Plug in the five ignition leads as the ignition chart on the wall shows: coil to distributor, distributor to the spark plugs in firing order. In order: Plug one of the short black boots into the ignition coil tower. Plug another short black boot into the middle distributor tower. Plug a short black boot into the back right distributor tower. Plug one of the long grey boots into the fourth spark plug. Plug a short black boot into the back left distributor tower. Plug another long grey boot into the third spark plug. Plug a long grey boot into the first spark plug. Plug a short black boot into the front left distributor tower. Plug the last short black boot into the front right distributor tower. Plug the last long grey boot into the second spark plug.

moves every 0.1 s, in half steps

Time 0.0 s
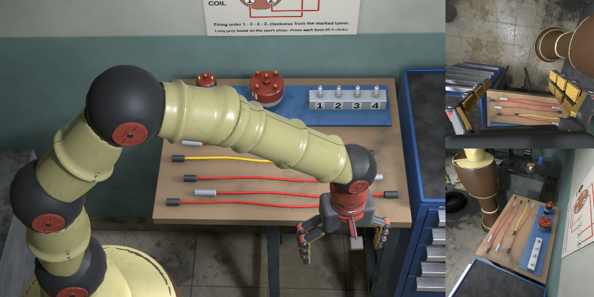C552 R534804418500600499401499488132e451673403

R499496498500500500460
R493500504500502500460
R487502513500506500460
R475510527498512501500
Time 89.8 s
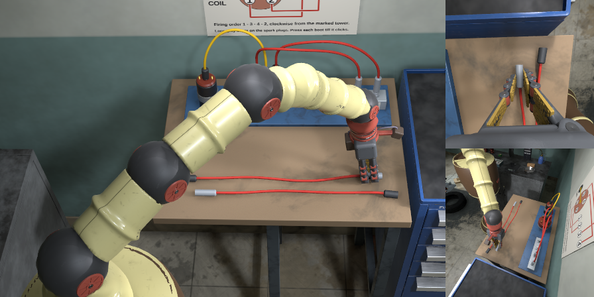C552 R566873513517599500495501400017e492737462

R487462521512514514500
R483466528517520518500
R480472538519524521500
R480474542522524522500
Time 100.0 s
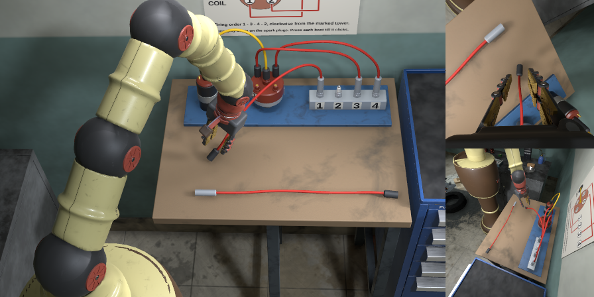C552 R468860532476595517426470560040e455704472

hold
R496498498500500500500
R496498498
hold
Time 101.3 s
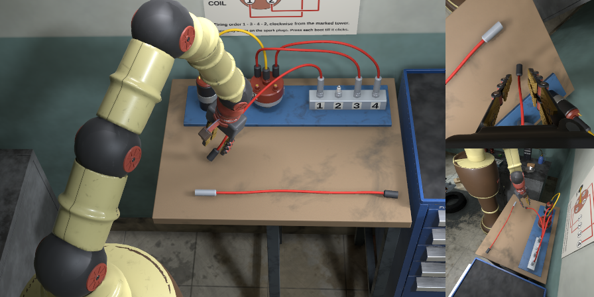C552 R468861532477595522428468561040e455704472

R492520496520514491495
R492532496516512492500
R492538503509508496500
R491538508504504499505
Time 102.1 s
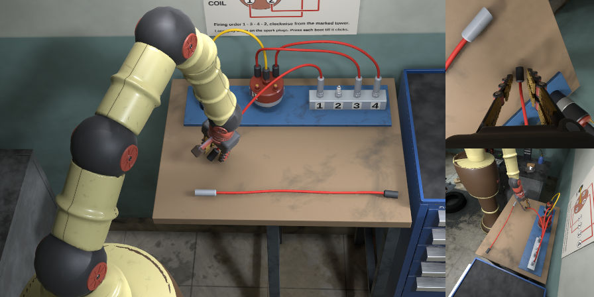C552 R466873534484593533431465563035e455712476

R498498497
hold
R498498497500500500465
hold
hold
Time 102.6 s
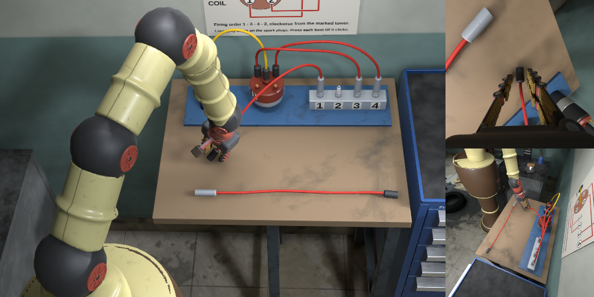C552 R466873534483593533431465563035e455712476

hold
hold
hold
hold
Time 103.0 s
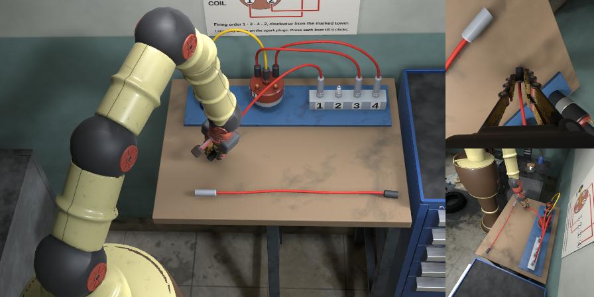C552 R466873534483593533431465563019e455712476

hold
hold
hold
hold
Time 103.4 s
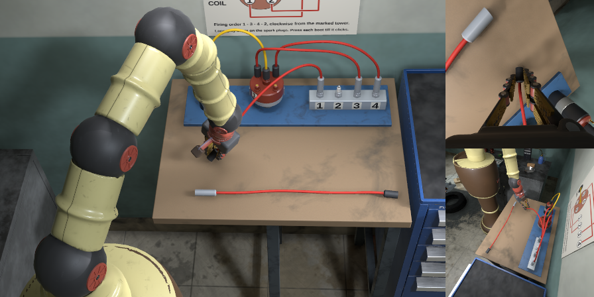C552 R466873534483593533431465563018e455712476

hold
R499490498
R502480499502500499500
R509464506507498496500
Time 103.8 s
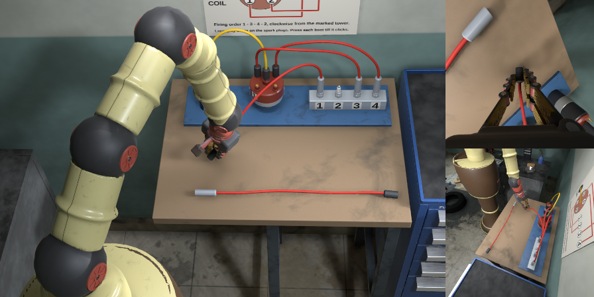C552 R466872535484593534431465563018e455711475

R515456512513496494500
R525446526520494491500
R533444535525492488500
R542440544530490484500e503490476
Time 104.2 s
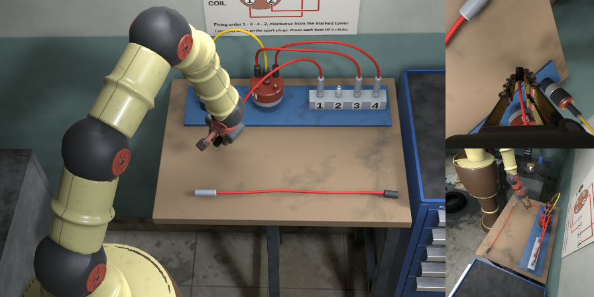C552 R471862540488589545426462555018e454707469

R546438546532488483500
R550438549530488480500
R548440550528486477500
R545442549524486474500
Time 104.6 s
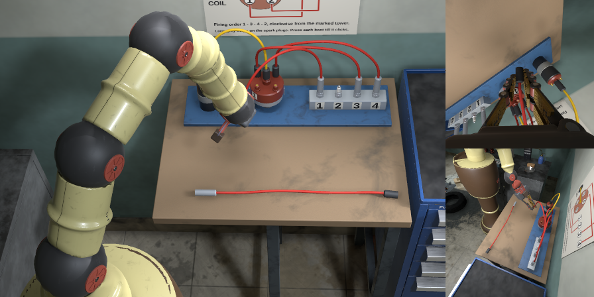C552 R481850550494579561416463540018e455705464

R547444548520486469500
R546446546519486468500
R543450546516486467500
R537460545516486467500
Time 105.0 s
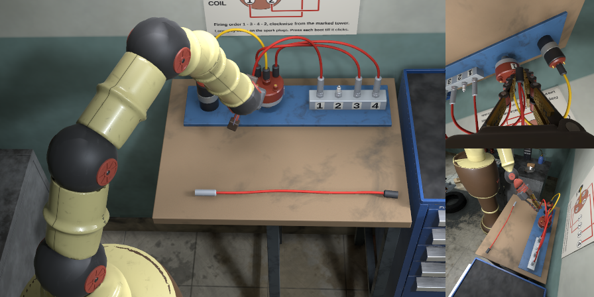C552 R491840560504570571406478527018e454706461

R529474543516488467500
R516492535516488470500
R506502530514490474500
R501502519509494482500
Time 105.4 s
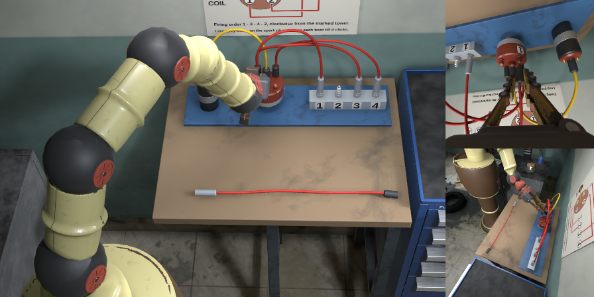C552 R496838569511561579401496516018e453712462

R497502509507496488500
hold
R496500498
R498498497
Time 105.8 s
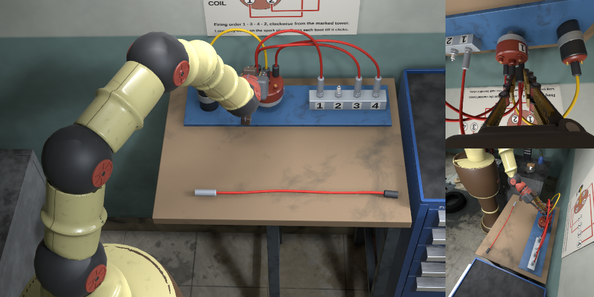C552 R496838571512558581401501515018e452715462

hold
hold
R496504498
R494510499
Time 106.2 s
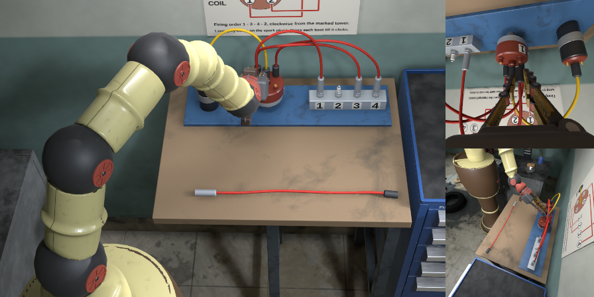C552 R496840571512558581401500515018e452715463

R494518499
R496520498
R498520497
R498518497
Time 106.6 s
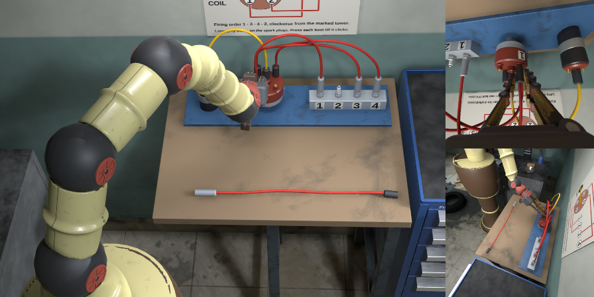C552 R495844571512557581401500515018e453719464

R497520492
R495524489
R495526489
R495528489
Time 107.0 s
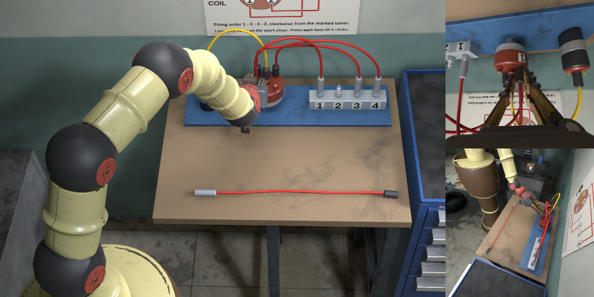C552 R495846571513556582401501515018e454721465

R495526489
R495518489
R496508491
R496498491
R498494489
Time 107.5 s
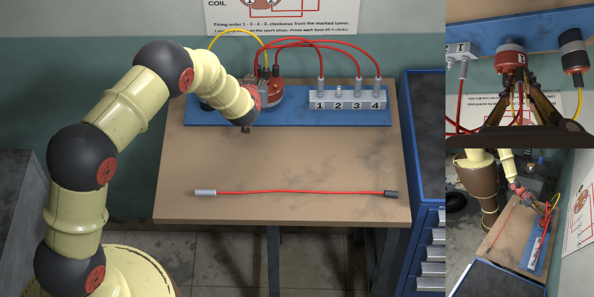C552 R495846571512557581401500514018e454721465

hold
hold
R497492495500500500500
hold
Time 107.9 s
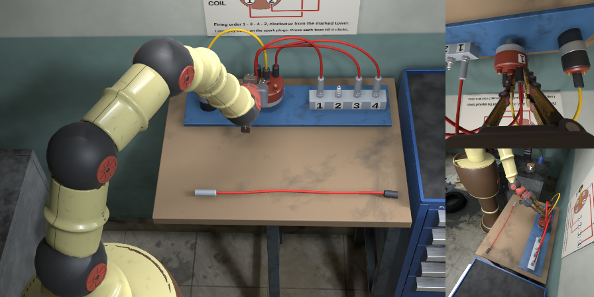C552 R495846571512557581401500515018e453720464

hold
hold
R498492494500500500514
R498492494500500500509
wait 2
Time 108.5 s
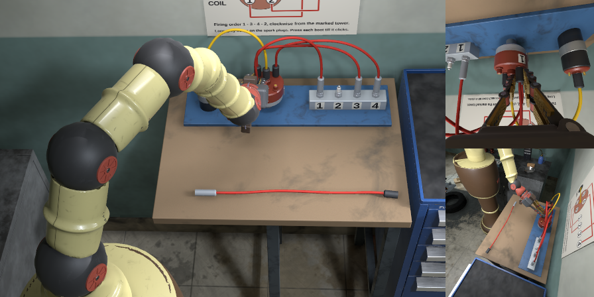C552 R495846571512557581401500514018e453720465

hold
hold
R497498499
hold
